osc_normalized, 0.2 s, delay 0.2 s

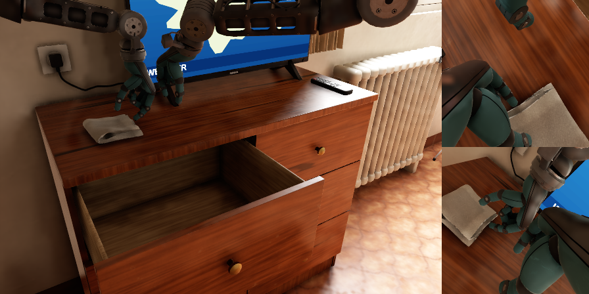R 214 -14 973, 1 0 -100, 81 59 1, 28, tips 15 17 125, 15 77 125, 6 43 74, -10 40 66. L 266 111 911, -34 54 -77, -36 68 64, 28, tips 15 -17 125, 15 -77 126, 6 -43 74, -10 -40 66. Base. Camera -633 -86 1278, 88 -5 -48, -6 -100 0

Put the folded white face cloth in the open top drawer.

[0.000, 0.000, 0.000, 0.000, 0.000, 0.000, 0.40, 0.000, 0.000, 0.000, 0.000, 0.000, 0.000, 0.000, 0.000, 0.000, 0.000, 0.000, 0.000, 0.004, 0.012, 0.133, -0.116, -0.072, -0.014, 0.42, 0.000, 0.000, 0.000, 0.000, 0.000, 0.000, 0.000, 0.000, 0.000, 0.000, 0.000, 0.000, 0.000, 0.000, 0.000]
